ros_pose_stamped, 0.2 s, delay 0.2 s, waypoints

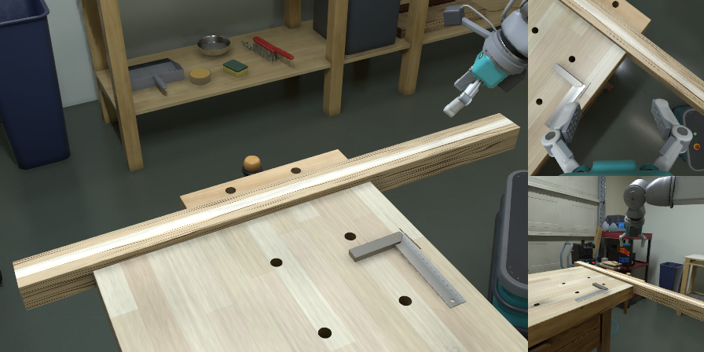R 745 -450 216, -5 -54 -84, -100 8 0, 70. Camera 1634 -437 725, -74 -27 -61, -33 94 -1
pose: {position: {x: 0.7453, y: -0.4498, z: 0.2159}, orientation: {x: 0.651, y: -0.704, z: 0.191, w: 0.209}}
gripper: {position: 0.0698}

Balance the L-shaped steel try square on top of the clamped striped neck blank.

pose: {position: {x: 0.7833, y: -0.4612, z: 0.2296}, orientation: {x: 0.735, y: -0.587, z: 0.264, w: 0.210}}
gripper: {position: 0.0700}
